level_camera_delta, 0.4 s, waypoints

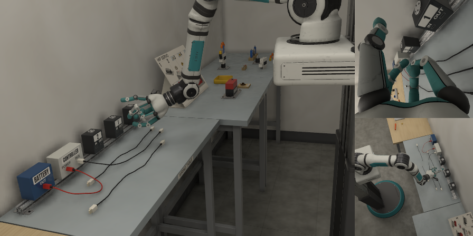R -212 486 1420, -91 40 -13, 40 72 -57, 72, tips 0 -91 147, -12 3 126, 11 16 147, 13 -17 93, -19 -6 147. Base. Camera 610, -2 33 94, 100 7 0

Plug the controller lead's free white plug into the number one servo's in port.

R520507527507517452501i500500500m500500500r500500500l500500500 B500500500
